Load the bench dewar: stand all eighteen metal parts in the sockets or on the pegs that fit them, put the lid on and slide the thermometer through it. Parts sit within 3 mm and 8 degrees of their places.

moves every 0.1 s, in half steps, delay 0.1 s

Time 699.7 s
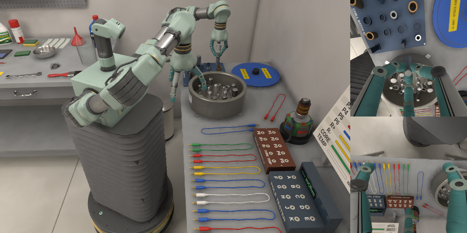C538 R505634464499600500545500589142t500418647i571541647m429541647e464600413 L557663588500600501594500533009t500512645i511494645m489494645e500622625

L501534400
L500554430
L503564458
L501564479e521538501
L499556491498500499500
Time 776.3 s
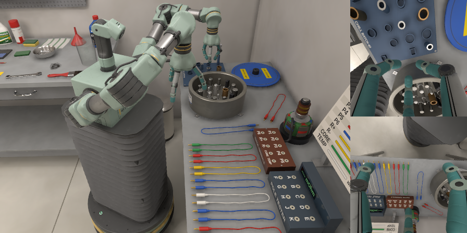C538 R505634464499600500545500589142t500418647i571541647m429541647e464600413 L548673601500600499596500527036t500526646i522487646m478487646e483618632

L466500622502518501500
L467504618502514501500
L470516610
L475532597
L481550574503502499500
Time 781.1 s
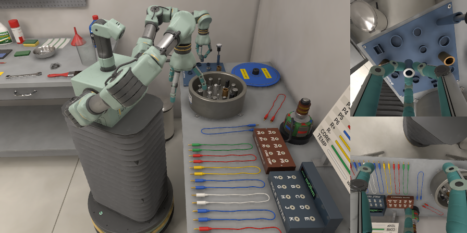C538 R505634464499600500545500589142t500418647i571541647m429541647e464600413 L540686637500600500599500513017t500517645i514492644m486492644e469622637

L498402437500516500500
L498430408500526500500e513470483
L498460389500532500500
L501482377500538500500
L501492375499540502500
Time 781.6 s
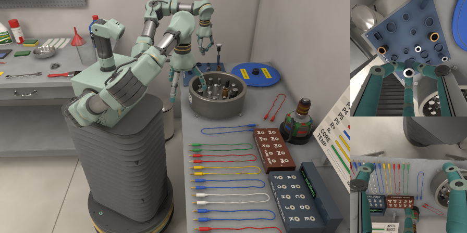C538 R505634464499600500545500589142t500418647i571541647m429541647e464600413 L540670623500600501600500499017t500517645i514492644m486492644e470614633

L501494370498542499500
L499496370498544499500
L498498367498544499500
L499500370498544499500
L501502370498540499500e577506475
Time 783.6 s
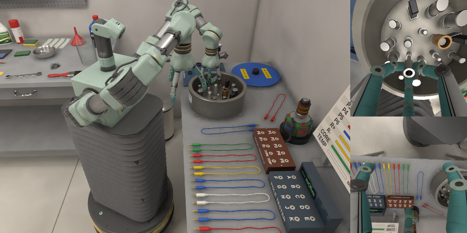C538 R505634464499600500545500589142t500418647i571541647m429541647e464600413 L542680552500600500583500444017t500517645i514492644m486492644e506607612

hold
L498498499498500499500
L498500499
L498502499496500499500
L498504499t500485492m519509489
L498504499
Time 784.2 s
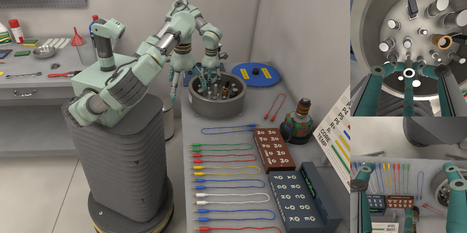C538 R505634464499600500545500589142t500418647i571541647m429541647e464600413 L542680552500600499583499444017t500517645i514492644m486492644e507608612

L496504499498500499500
L496504499
L496504499
L498506499
L498508499
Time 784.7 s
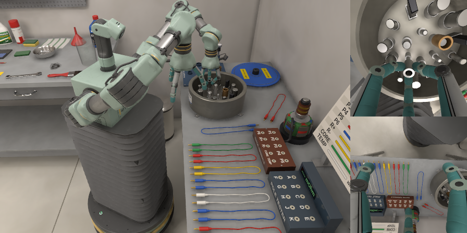C538 R505634464499600500545500589142t500418647i571541647m429541647e464600413 L542682552501600498583498444017t500517644i514492644m486492644e507610613

L496512499
L496516500
L496518500
L496518500e510516502
L496516499
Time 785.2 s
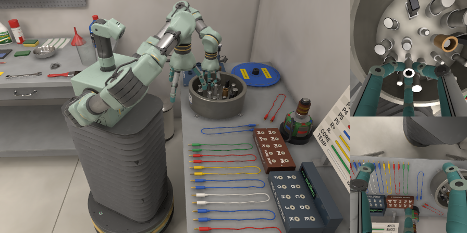C538 R505634464499600500545500589142t500418647i571541647m429541647e464600413 L542685552500600498583498444017t500517644i514492644m486492644e508611613

L498512499
L498510499
L498506499
L498504499
hold
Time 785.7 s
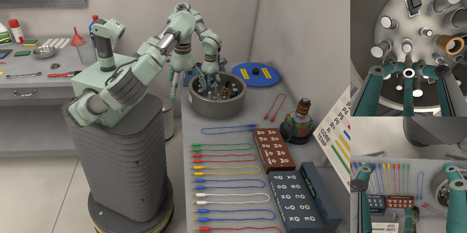C538 R505634464499600500545500589142t500418647i571541647m429541647e464600413 L542688552500600498583498444017t500517644i514492644m486491644e509613614

hold
hold
Lt500489495i485507492m514508493
Lt500496499i495503498m505503498
Lt500501500i501500500m499500500
Lt500501500i501500500m500499500
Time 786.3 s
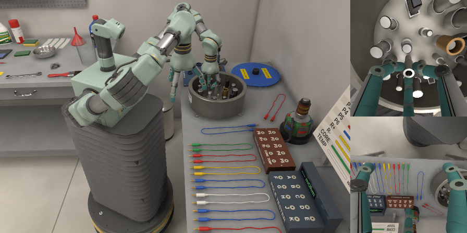C538 R505634464499600500545500589142t500418647i571541647m429541647e464600413 L542689552501600498583498444018t500517645i514491645m485491645e509613614

Lm500500499
hold
hold
L496490499t500500499
L496480499m502501499
L496464499i499501499
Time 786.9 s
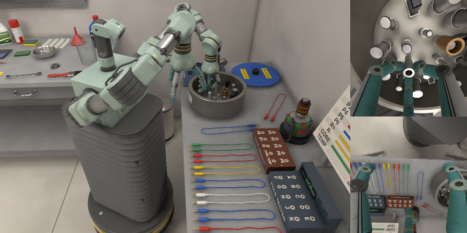C538 R505634464499600500545500589142t500418647i571541647m429541647e464600413 L542689552501600498583498444022t500519645i516491645m483490645e509613614

L496450499
L495436507t500499500
L497430520i501499500m500500501
L500438551t500502501i503498501m497499501
L504456581t500507502i507496502m493496502
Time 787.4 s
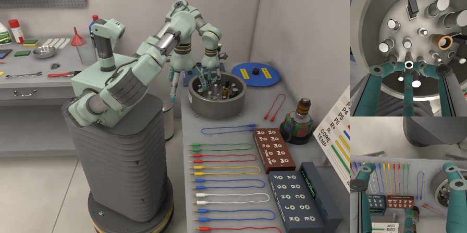C538 R505634464499600500545500589142t500418647i571541647m429541647e464600413 L542679553501600498583498444020t500518644i515491644m485491644e505609614

L508474605t500507502
L511484619502500501500i505497501m495497501e451540559
L510492623
L512496624504502501500t500501500
L510498623
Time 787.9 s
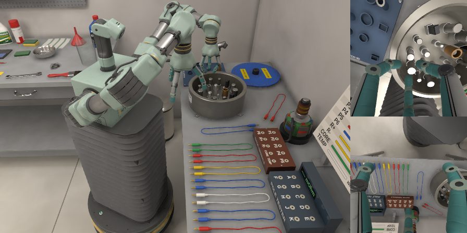C538 R505634464499600500545500589142t500418647i571541647m429541647e464600413 L544674570501600497583498444035t500525646i522487646m478487646e495615625

L511498626504504500500
L511498628
L507498631504502500500
L506498628504502500500
L507502626
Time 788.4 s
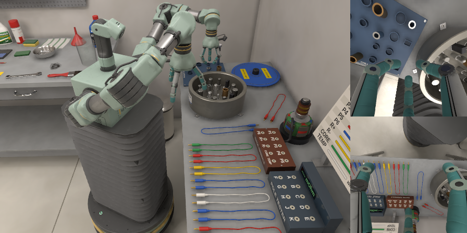C538 R505634464499600500545500589142t500418647i571541647m429541647e464600413 L546674594501600498582498443037t500526646i523487646m477487646e484617631

L507512613504502500500
L508528599
L506546575
L504562553
L502566530e510542514
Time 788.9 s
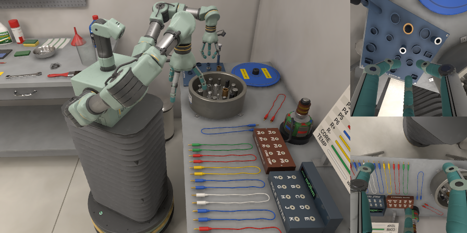C538 R505634464499600500545500589142t500418647i571541647m429541647e464600413 L548677619500600499582499442037t500526646i523487646m477487646e479617633

L500564517
L498554506
L497544501
L496532499
L496522499
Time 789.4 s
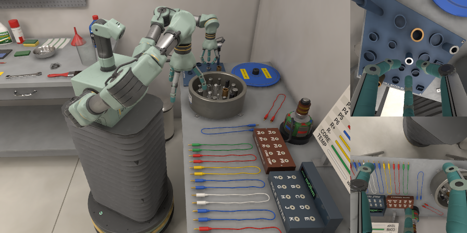C538 R505634464499600500545500589142t500418647i571541647m429541647e464600413 L549690623500600500581500442037t500526646i523487646m477487646e479624635

L496510499500500500500
hold
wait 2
L498500499
L498506499
L498514499
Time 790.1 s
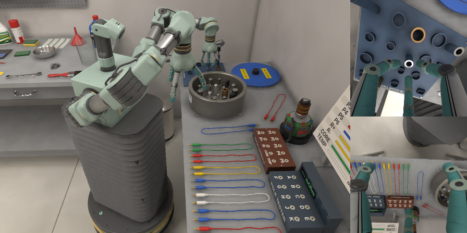C538 R505634464499600500545500589142t500418647i571541647m429541647e464600413 L549693623500600500581500442037t500526646i523487646m477487646e480625636

L499520497
L499524497
L497528497
L496528499
L496524499
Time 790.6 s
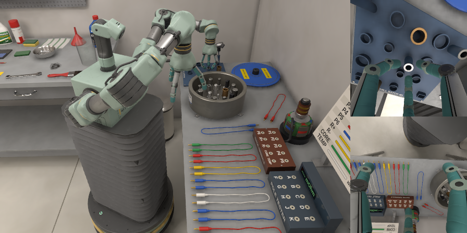C538 R505634464499600500545500589142t500418647i571541647m429541647e464600413 L549698623500600500581500442037t500526646i523487646m477487646e480627636

L496518499
L496512499
hold
hold
hold
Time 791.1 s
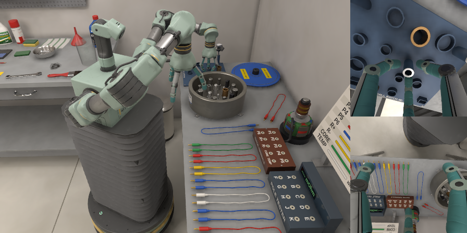C538 R505634464499600500545500589142t500418647i571541647m429541647e464600413 L549702623500600500581500442037t500526646i523487646m477487646e481628637

hold
Lt500492500i493504500m507504500
Lt500499499i498501499m502501499
Lt500492497i490506496m510506496
Lt500496500i496502500m504502500
Lt500498502i499501502m501501502
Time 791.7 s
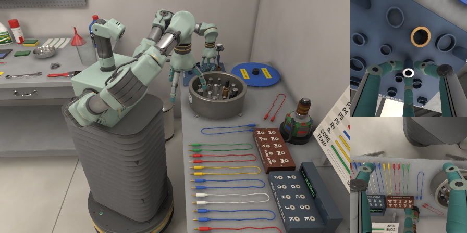C538 R505634464499600500545500589142t500418647i571541647m429541647e464600413 L549702623500600500581500442026t500522645i518490645m482490645e481628637

Lt500502501i501499501m499499501
Lt500495497i491505495m509505495
Lt500484492i479512488m520512488
Lt500481491i477513486m523513486
L498496499i479512487m521512487
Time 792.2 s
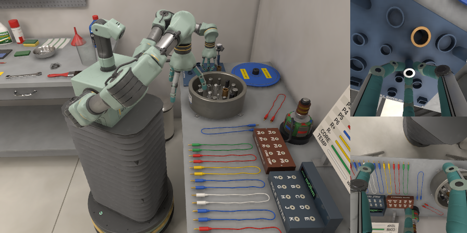C538 R505634464499600500545500589142t500418647i571541647m429541647e464600413 L549702623500600500581500442017t500518645i514492645m486492645e481628637

L498492499
L498482499
L498466499
L496448499
L497426497
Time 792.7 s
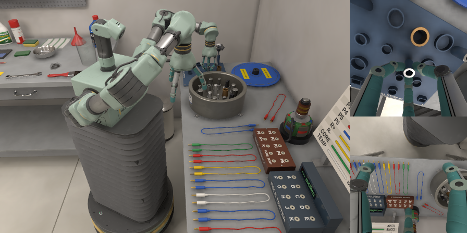C538 R505634464499600500545500589142t500418647i571541647m429541647e464600413 L549700623500600500581500442017t500517645i513492645m486492645e481628636

L495408496e495470492
L495392490
L495380479
L497386456
L498404429500498500500
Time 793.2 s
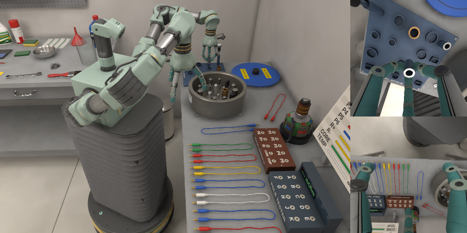C538 R505634464499600500546500589142t500418647i571541647m429541647e464600413 L549681621500600500582500442017t500517645i513492645m486492645e479621634

L501434404
L504462386500496500500
L503482375i480513487
L503492369500496500500
L502496368
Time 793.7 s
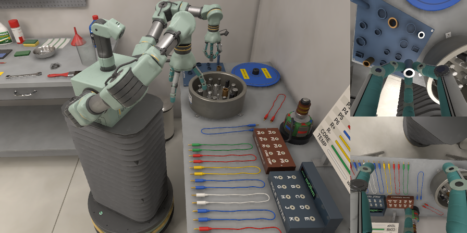C538 R505634464499600500545500589142t500418647i571541647m429541647e464600413 L550670602500600501582500443017t500517645i513492645m486492645e484614630

L499496370498496499500e566498467
L499498370498496499500
L497498369498496499500
L497498369498496499500
L500498366498496499500
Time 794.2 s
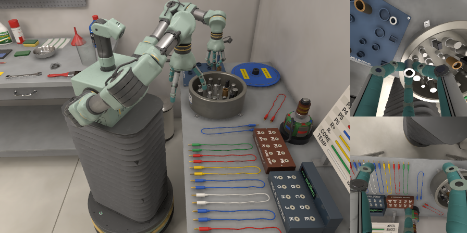C538 R505634464499600500545500589142t500418647i571541647m429541647e464600413 L551670576500600501584501446017t500517645i514492645m487492645e496612622

L500496366
L500496366498496499500
L498496371
L499500380
L499508397
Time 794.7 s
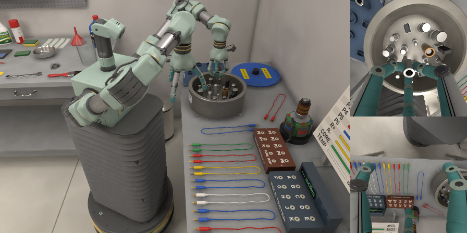C538 R505634464499600500545500589142t500418647i571541647m429541647e464600413 L551670552500600502585501447017t500517645i514492645m487492645e508603607

L500520415
L500532436
L498540459t500482491i480514487m519513488e534518472
L497540480
L496534492
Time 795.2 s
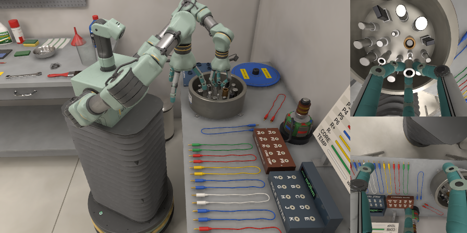C538 R505634464499600500545500589142t500418647i571541647m429541647e464600413 L552676535500600501585501448017t500518645i513492645m486492645e516601594

L498522499498500499500
hold
hold
L496498499
hold
hold
